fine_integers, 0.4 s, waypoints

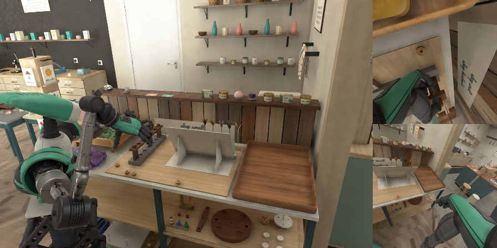R 362 -342 504, -1 26 -97, 100 0 -1, 96, tips 15 -12 123, 21 106 124, 4 106 125, -13 107 122, -28 104 102. L 614 637 130, 96 -29 -2, 2 -1 100, 0, tips 18 -35 106, 20 -54 108, 6 -45 62, -10 -43 56, -22 -42 51. Base. Camera 303 -1188 924, 28 87 -40, 95 -32 -5
36184,-34249,50443,-20752,-20801,-2710,9600,1498,-1200,12308,2109,10569,12422,398,10622,12529,-1252,10672,12161,-2814,10438,10221,61395,63655,12954,13545,9989,9866,0,1825,-3507,10588,1993,-5357,10792,649,-4517,6228,-977,-4305,5587,-2190,-4211,5056,0,0,0

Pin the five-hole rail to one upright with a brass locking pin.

36189,-34262,50438,-20751,-20802,-2712,9600,1493,-1193,12310,2113,10562,12425,394,10616,12531,-1256,10666,12164,-2816,10434,10224,61962,62903,12987,13351,9917,9894,0,1870,-4022,10377,2011,-4848,10486,651,-4520,6220,-1000,-4245,5576,-2139,-4165,5085,1,1,0
